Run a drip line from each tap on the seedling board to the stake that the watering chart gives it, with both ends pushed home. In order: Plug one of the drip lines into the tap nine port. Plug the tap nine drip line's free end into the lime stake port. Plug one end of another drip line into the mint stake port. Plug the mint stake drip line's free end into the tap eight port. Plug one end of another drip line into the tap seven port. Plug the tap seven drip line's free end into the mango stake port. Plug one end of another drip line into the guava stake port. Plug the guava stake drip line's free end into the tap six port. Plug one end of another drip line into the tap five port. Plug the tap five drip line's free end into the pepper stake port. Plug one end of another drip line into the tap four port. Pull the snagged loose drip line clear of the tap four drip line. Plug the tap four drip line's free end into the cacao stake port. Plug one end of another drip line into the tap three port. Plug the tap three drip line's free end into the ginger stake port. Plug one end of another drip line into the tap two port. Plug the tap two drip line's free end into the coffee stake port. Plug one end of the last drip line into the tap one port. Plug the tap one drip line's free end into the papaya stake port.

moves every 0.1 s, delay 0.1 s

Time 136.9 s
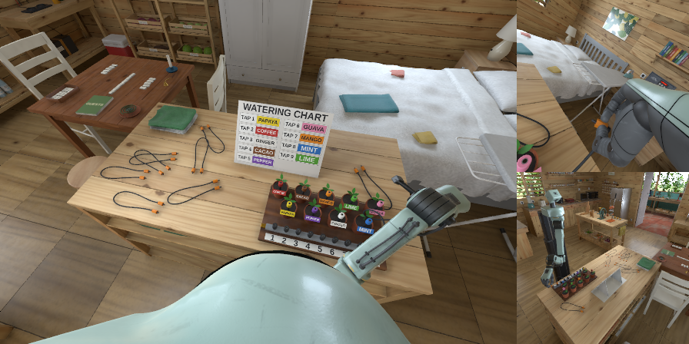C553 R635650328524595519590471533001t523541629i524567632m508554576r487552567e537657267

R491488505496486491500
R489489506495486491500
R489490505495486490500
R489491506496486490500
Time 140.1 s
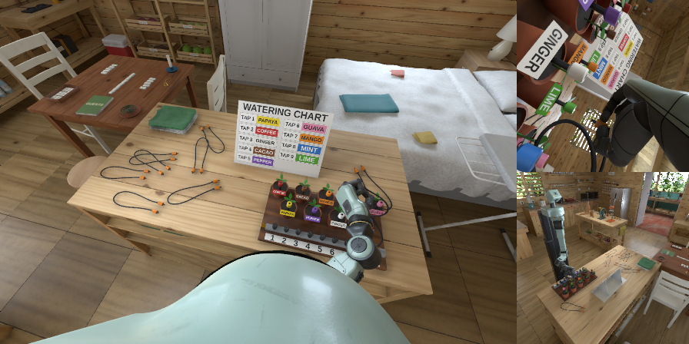C553 R590657350576518562437498578001t523540629i525566631m508554576r487552567e500667243

R500509500
R500503500499500500500
R500500500
hold
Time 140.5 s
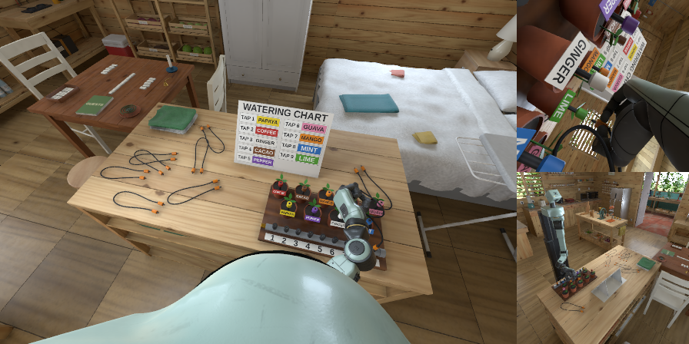C553 R589662351576517563436499577001t523540629i525567631m508554576r487552567e499667242

hold
hold
R499501500501500499500
R499503501
R499505501502500499500
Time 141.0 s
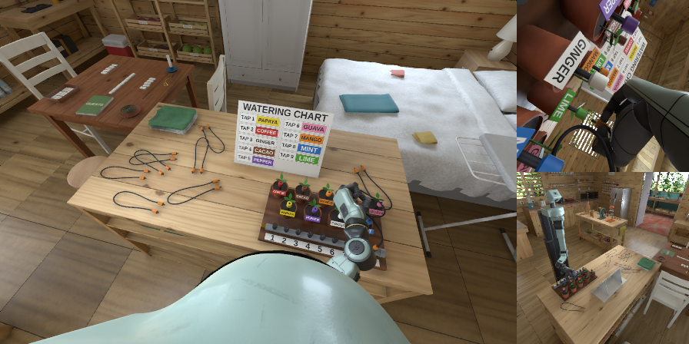C553 R589662351576516563436499577001t523540629i525567631m508554576r487552567e499667242

R499505502
R499505501502500499500
R499503501
hold
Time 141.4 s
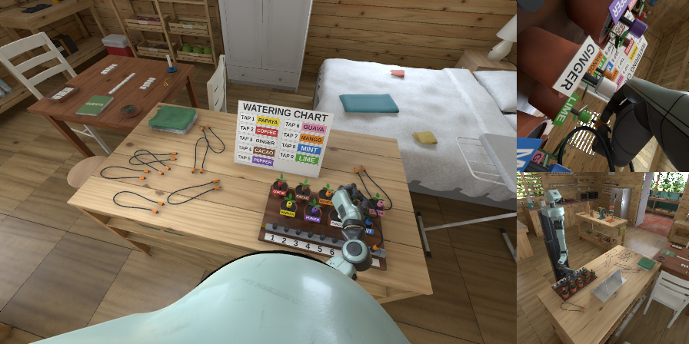C553 R589664351576514563436498577001t523540629i525567631m508554576r487552567e498667241

hold
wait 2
R501501500
R502502499
hold
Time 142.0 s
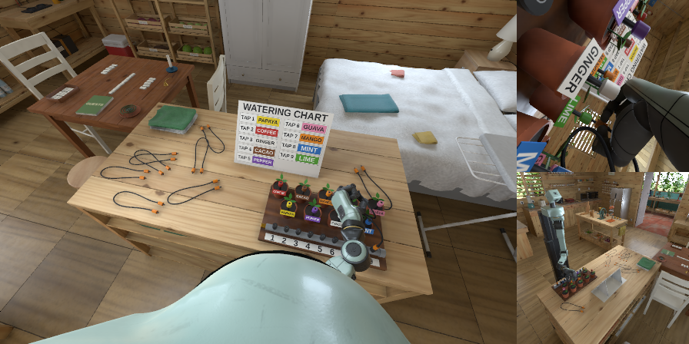C553 R589664352576513563436498577001t523540629i525567631m508554576r487552567e498667241

hold
hold
R499499500
R498498500
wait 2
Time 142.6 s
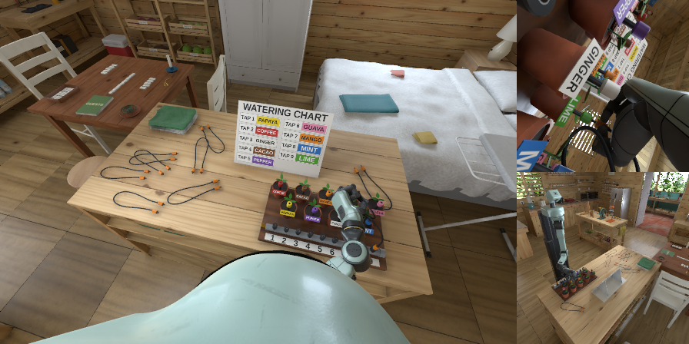C553 R589664351576513563436497577001t523540629i525567631m508554576r487552567e498667241

hold
R501501500
R502502500
hold
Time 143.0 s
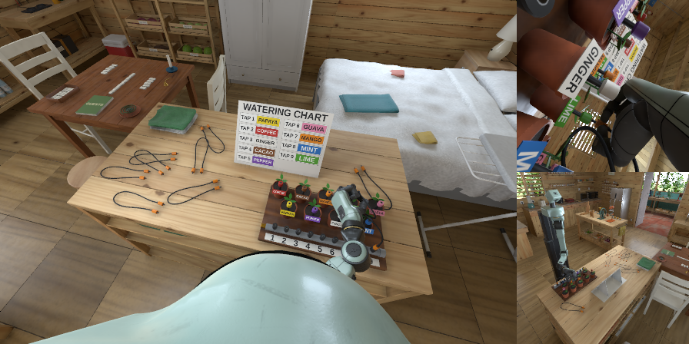C553 R589664351576513563436498577001t523540629i525567631m508554576r487552567e498667241

hold
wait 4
R501501501
Rt500506498
R500501500
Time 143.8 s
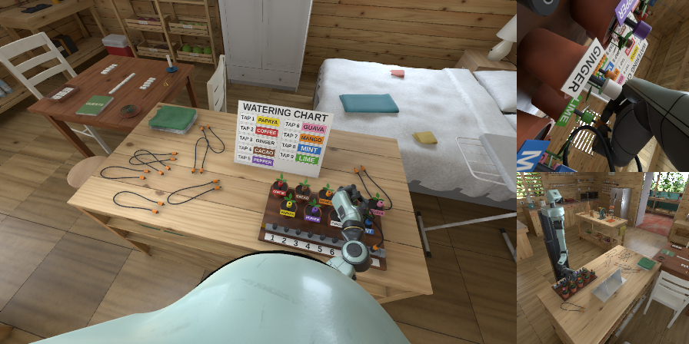C553 R589665351576513563436498577001t523540629i525567631m508554576r487552567e498667241

R500501499
hold
R500501500
hold
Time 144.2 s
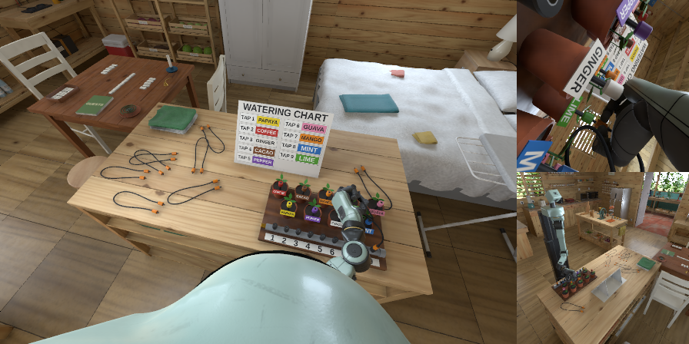C553 R589665351576513563436497577001t522540629i525567632m508554576r487552567e498667241

R501502501t501507497i501492496
Rt501508496
R501502500t501509496i501491495
Rt502510495i502490494
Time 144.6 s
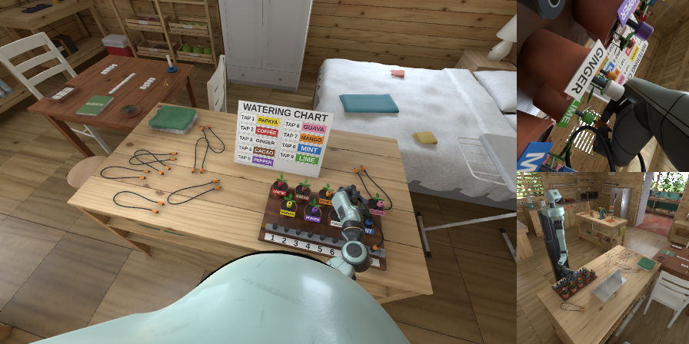C553 R589665352576513563436497577001t522540629i525567632m508554576r487552567e498667241

Rt501511495i502489494
hold
hold
Rt502511495
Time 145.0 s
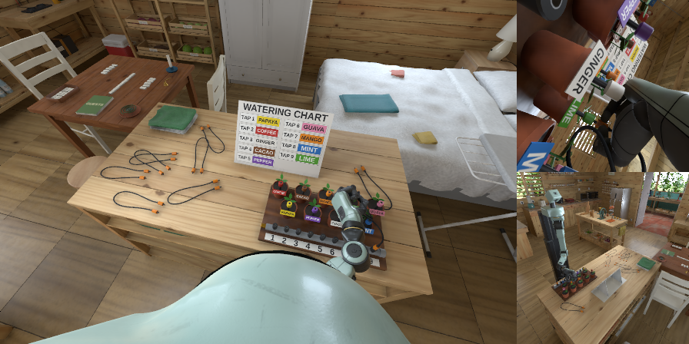C553 R589666351576513563436497577001t522541629i524567632m508554576r487552567e498667241

hold
hold
R501502500t502513494i503487492
Rt502514494i503486492
R501503500
